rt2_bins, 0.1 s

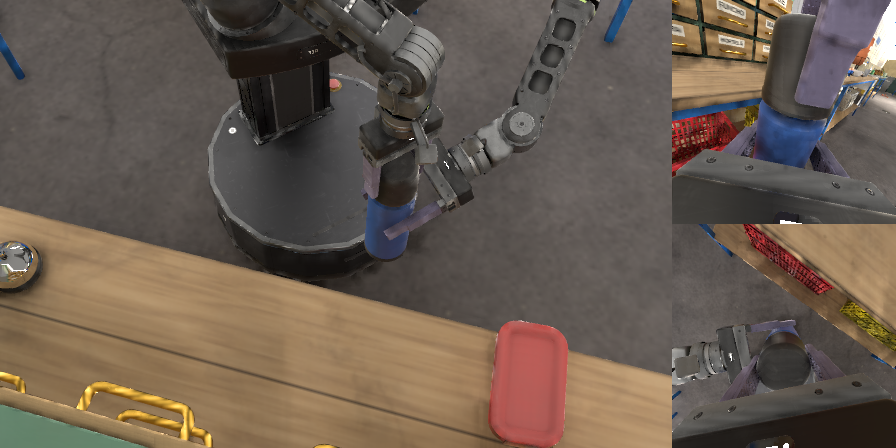R 519 -120 93, -1 -1 -100, 4 -100 1, 72. L 518 -139 -5, -6 -95 -30, -100 6 0, 73. Camera 984 -482 1024, -41 23 -88, 49 87 -1

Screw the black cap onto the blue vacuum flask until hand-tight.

0 128 129 128 128 128 86 107 129 128 128 128 128 133 104
